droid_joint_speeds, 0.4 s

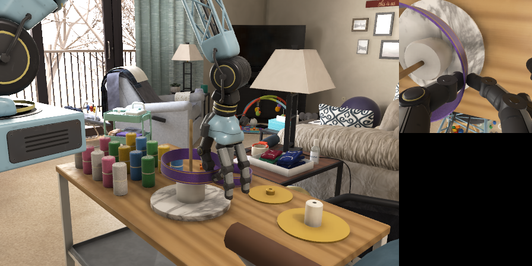R joints 4 39 -26 126 56 34 24, 529 -169 127, 4 20 -98, -17 -96 -21, 0, tips 0 -11 176, 30 95 176, 0 10 178, -30 94 176. Torso joints 553. Camera -226 -736 473, 75 61 -24, 64 -77 1

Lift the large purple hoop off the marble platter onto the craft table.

[-0.10, -0.15, -0.13, 0.01, -0.19, 0.11, 0.18, 1.00, 0.000, 0.000, 0.000, 0.000, 0.000, 0.000, 0.000, 0.000, 0.000, 0.000, 0.000, 0.000, 0.000]
